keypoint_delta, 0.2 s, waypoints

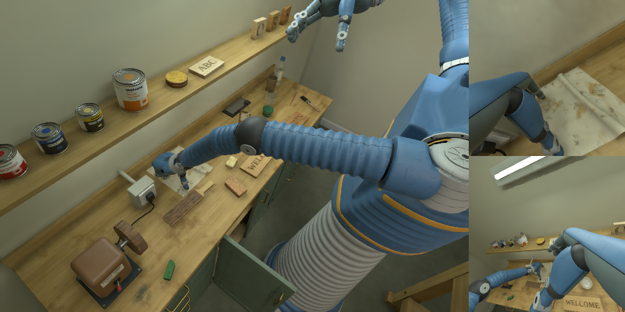R 321 358 889, -40 68 -61, -77 10 62, 154, tips 26 -17 196, 37 167 199, 7 168 200, -22 168 194. L -189 1084 790, 4 100 3, 82 -2 -58, 101, tips 26 13 198, 27 -156 201, 11 -71 120, -19 -64 106. Camera 2016, 9 74 66, 99 -12 0

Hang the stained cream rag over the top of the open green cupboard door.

R500500500501500499501499499 L501509499500502498493499503t501500500i500494498m500500500r500500500
